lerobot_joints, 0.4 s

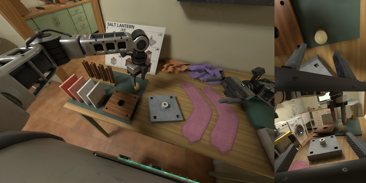R joints 60 47 -75 47 -16 107 -111, 450 -256 151, -28 96 -2, 96 28 0, 110. L joints 82 29 -87 93 83 -90 123, 462 97 110, 1 0 -100, 85 -52 1, 60. Torso joints 463. Base. Head 14 52. Camera 113 18 469, 60 15 -79, 24 -97 0
{"right_j1.pos": 60.1, "right_j2.pos": 47.3, "right_j3.pos": -75.4, "right_j4.pos": 46.6, "right_j5.pos": -16.4, "right_j6.pos": 106.9, "right_j7.pos": -110.8, "right_grip.pos": 100, "left_j1.pos": 82.3, "left_j2.pos": 28.8, "left_j3.pos": -86.8, "left_j4.pos": 93.5, "left_j5.pos": 82.6, "left_j6.pos": -89.7, "left_j7.pos": 123.2, "left_grip.pos": 54, "t1.pos": 462.9, "forward.pos": 0.0, "left.pos": 0.0, "turn_left.pos": 0.0, "pan.pos": 14.1, "tilt.pos": 51.9}

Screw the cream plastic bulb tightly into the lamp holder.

{"right_j1.pos": 60.1, "right_j2.pos": 47.3, "right_j3.pos": -75.5, "right_j4.pos": 46.6, "right_j5.pos": -16.4, "right_j6.pos": 106.9, "right_j7.pos": -110.8, "right_grip.pos": 100, "left_j1.pos": 78.3, "left_j2.pos": 29.6, "left_j3.pos": -87.9, "left_j4.pos": 90.1, "left_j5.pos": 79.9, "left_j6.pos": -86.4, "left_j7.pos": 124.4, "left_grip.pos": 54, "t1.pos": 462.9, "forward.pos": -0.1, "left.pos": 0.0, "turn_left.pos": 0.0, "pan.pos": 14.0, "tilt.pos": 51.9}
